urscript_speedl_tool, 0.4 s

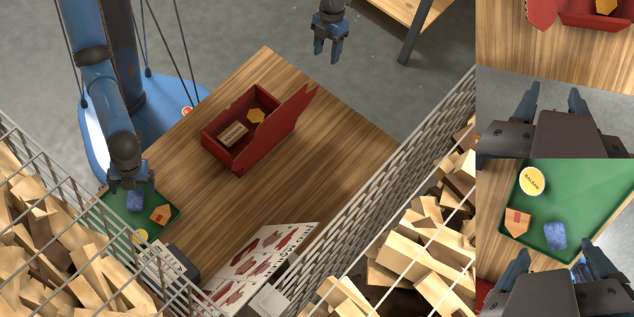R -214 1632 806, 0 100 0, -100 0 0, 88. L 310 1534 1188, 3 96 -27, -71 21 68, 50. Base. Camera 2503, 3 87 48, 100 -4 0

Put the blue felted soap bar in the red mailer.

speedl(in_tool([0.003, 0.000, 0.118, 0.00, 0.00, 0.00]), a=5) # right
rq_move(57) # right
speedl(in_tool([0.000, 0.000, 0.000, 0.00, 0.00, 0.00]), a=5) # left
rq_move(120) # left
set_base([0.000, 0.000, 0.000])
